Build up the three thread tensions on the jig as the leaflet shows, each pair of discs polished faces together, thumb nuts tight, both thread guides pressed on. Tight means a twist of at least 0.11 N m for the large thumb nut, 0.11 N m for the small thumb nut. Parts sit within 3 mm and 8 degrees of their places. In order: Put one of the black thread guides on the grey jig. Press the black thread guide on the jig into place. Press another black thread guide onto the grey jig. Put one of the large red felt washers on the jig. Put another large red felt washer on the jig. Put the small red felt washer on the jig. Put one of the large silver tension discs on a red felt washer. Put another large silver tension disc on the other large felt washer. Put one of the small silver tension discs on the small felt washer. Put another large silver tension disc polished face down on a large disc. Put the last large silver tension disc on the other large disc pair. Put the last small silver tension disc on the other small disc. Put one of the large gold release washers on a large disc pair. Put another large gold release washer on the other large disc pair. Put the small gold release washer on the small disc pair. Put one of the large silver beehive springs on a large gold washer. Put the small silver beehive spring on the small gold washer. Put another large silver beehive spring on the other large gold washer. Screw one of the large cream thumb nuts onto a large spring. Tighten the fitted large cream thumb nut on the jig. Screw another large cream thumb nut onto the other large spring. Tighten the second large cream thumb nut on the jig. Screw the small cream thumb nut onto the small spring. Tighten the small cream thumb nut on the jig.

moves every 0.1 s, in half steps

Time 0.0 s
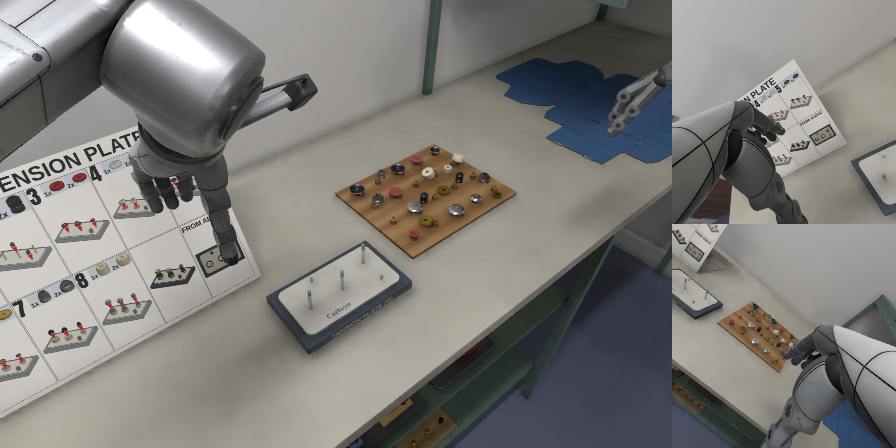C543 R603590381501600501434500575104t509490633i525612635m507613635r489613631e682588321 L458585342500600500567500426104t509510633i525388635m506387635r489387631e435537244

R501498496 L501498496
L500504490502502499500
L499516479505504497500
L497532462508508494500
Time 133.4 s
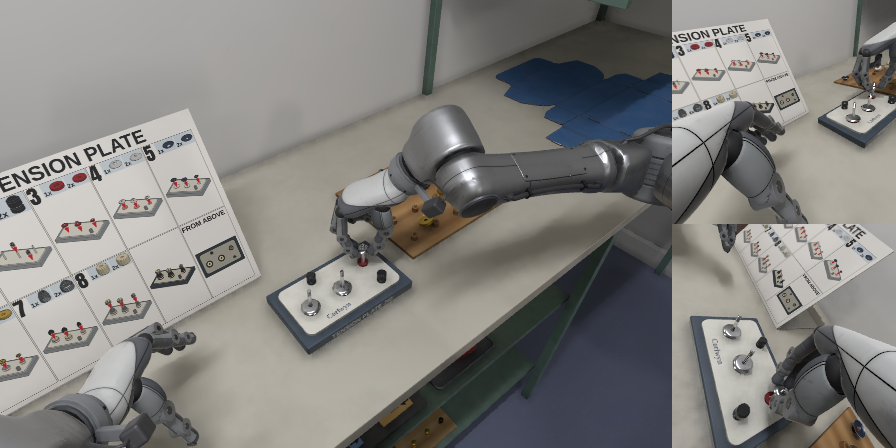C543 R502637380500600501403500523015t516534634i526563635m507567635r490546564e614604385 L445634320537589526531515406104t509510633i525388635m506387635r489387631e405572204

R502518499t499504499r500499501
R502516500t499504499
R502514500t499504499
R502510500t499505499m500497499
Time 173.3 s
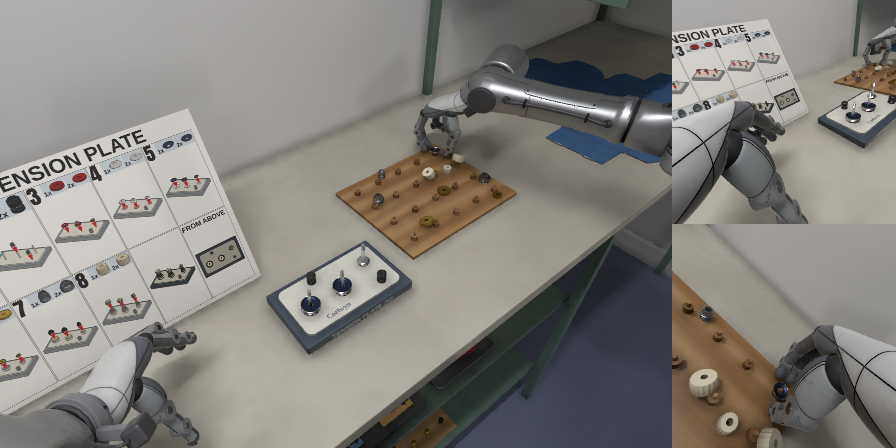C543 R547646466501600501427500568031t515527634i526574635m507574635r489543571e625595384 L446634320537589526531515406104t509510633i525388635m506387635r489387631e405572204

Ri500496500m500496500
Rt500503500i500496500m500496500
Ri500496500m500496500
Rt500503500i500496500m500495500
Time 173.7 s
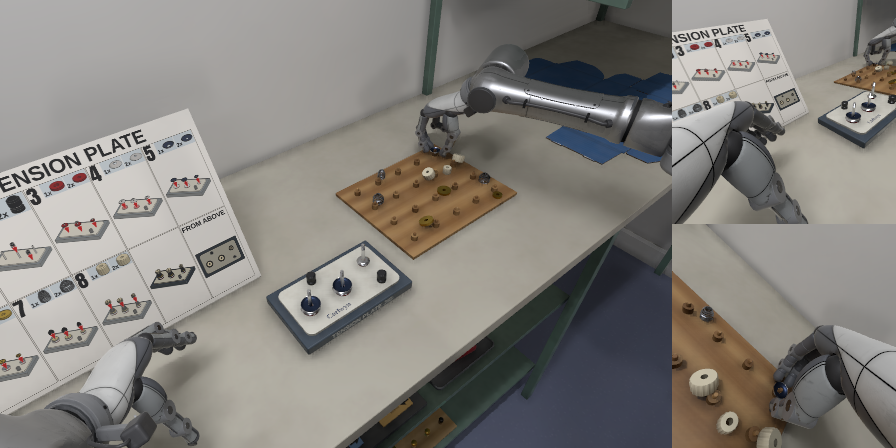C543 R547646466501600501427500568021t515531634i526568635m507569635r489543571e626595384 L446634320537589526531515406104t509510633i525388635m506387635r489387631e405572204

Ri500496500m500495500
Rt500503500i500496500m500495500
Rt500498500i500495500m499500500
Rt500502499i499499499m500499499
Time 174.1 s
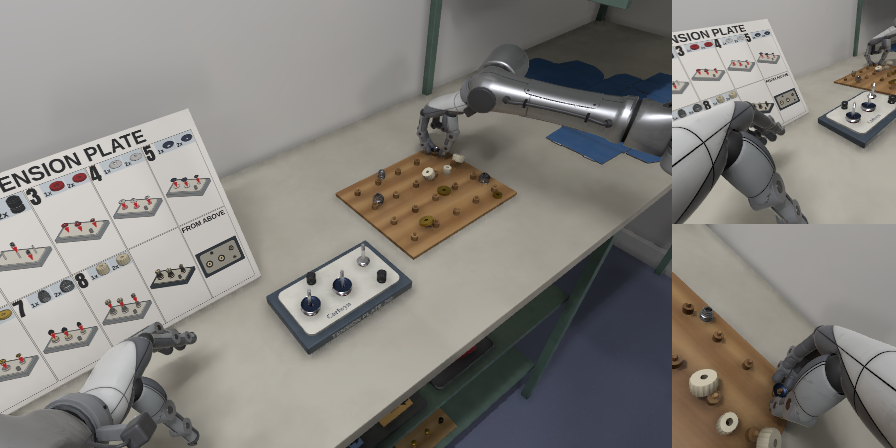C543 R547646466501600501427500568017t515532634i526565636m507565636r489543571e625595384 L446634320537589526531515406104t509510633i525388635m506387635r489387631e405572204

Rt500506499i499499499m500498499r500501497
Rt500505499i499500499r500500497
Rr500500497
Rr500500497
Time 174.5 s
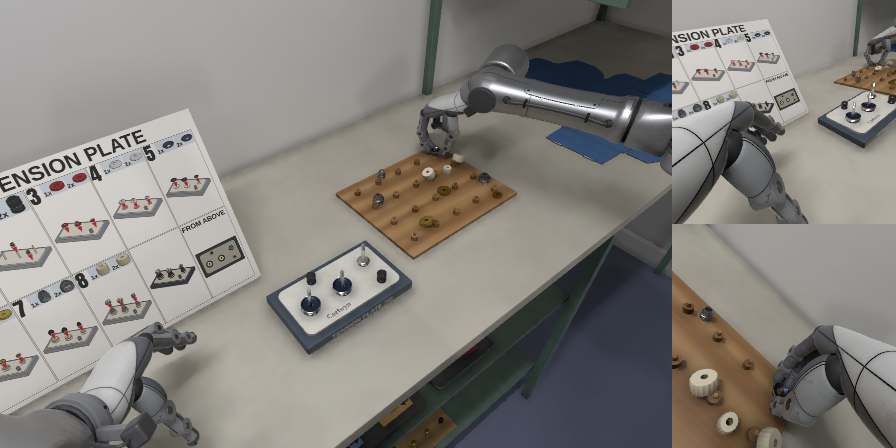C543 R547646466501600501427500568016t516533634i525566635m507565635r489543569e626595384 L446634320537589526531515406104t509510633i525388635m506387635r489387631e405572204

hold
Ri500498500r500501498
R500496498
R500482498
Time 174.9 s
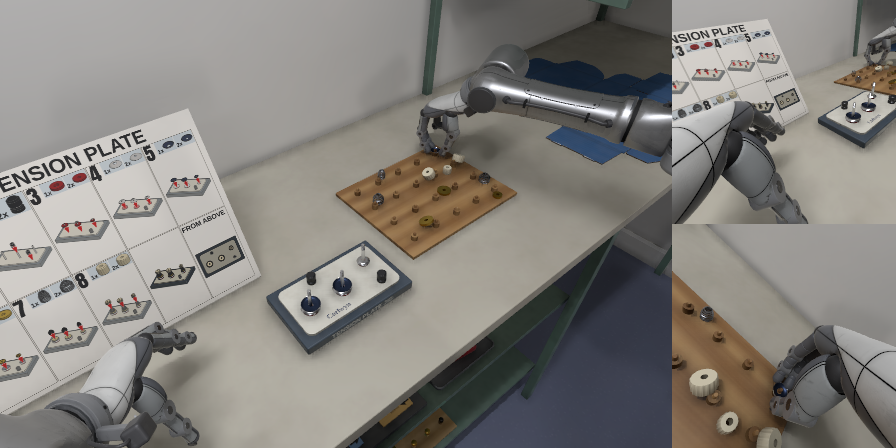C543 R547646466501600501427500568016t516533634i526566635m507565635r489544566e626595384 L446634320537589526531515406104t509510633i525388635m506387635r489387631e405572204

R501464496
R501440496
R501426494r500500499
R499418494e500458508
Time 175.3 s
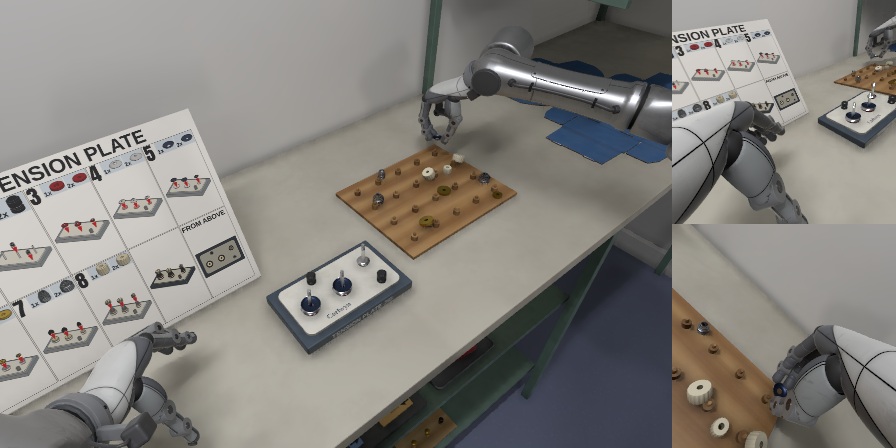C543 R547638466501600502427499568016t516533634i526566636m507565635r489544566e627590385 L446634320537589526531515406104t509510633i525388635m506387635r489387631e405572204

R493422488t500504499
R485440470498496500500t500504499
R473464448498490500500
R468482435500488500500t500504499m499497499r500501499
